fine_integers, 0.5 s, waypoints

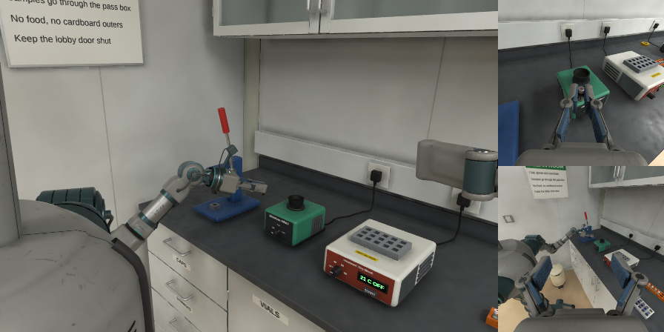R 374 -202 506, 2 99 -11, 100 -1 2, 96. L 509 546 177, 96 -4 -29, -4 -100 1, 10. Base. Camera 133 -375 573, 33 89 -31, 94 -34 1
37449,-20153,50647,-12928,-13045,-11807,9600,50891,54613,17743,24906,-407,18570,1001,0,0,0

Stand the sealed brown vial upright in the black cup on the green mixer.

37472,-20154,50639,-12917,-13046,-11814,9600,58900,54052,17358,25012,-522,18565,5,-2,-24,-1
